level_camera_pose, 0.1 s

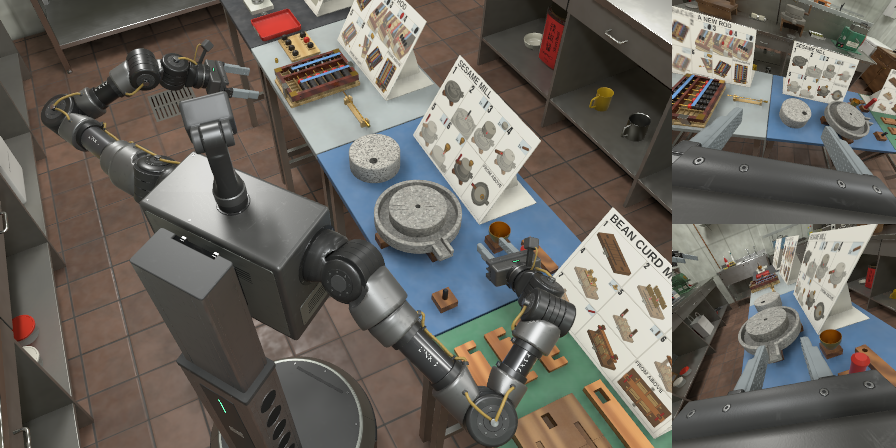R 283 1169 877, -30 32 90, 95 7 29, 46. L -320 1025 1374, 86 43 26, 30 -4 -95, 110. Base. Camera 1370, -6 77 64, 100 8 0
R571792469470532590595507529046 L420756594586543526530496405110 B500500500

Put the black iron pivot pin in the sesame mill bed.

R567798467467539586594505533046 L431764595588546514517497402110
